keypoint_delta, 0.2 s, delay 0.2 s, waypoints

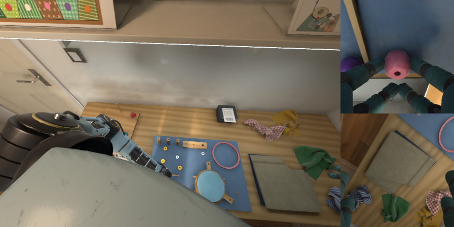R 541 427 6, 0 100 1, -52 -1 85, 112, tips 19 -66 131, 19 66 131, -19 66 131, -19 -66 131. L -111 806 74, -34 94 4, -10 1 -100, 26, tips 19 21 131, 19 -21 131, -19 -5 131, -19 8 131. Base. Head 29 57. Camera 840, 0 84 54, 100 0 0

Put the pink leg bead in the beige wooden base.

R500500500500500501499500501i500500500r500500500 L503491500502499516499499486t500496499i500507498m500508496r500491497 B500500500 E500499
